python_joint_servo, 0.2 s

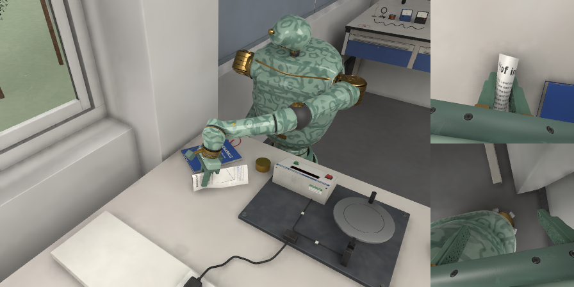R joints -43 -1 -3 118 7 -47 16, 166 -221 502, 32 0 -95, 0 -100 0, 110. L joints 107 -11 -100 36 120 -85 38, 678 -64 831, 19 -13 -97, -56 -83 0, 19. Torso joints 181. Camera 1348 473 1625, -66 -47 -59, -58 81 0
right.servo_j([-0.748, -0.024, -0.055, 2.061, 0.117, -0.817, 0.277])
right.gripper.move(0.110)
left.servo_j([1.869, -0.194, -1.743, 0.632, 2.101, -1.488, 0.663])
left.gripper.move(0.019)
torso.move(0.181)

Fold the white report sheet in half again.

left.servo_j([1.873, -0.189, -1.740, 0.639, 2.103, -1.493, 0.667])
left.gripper.move(0.009)
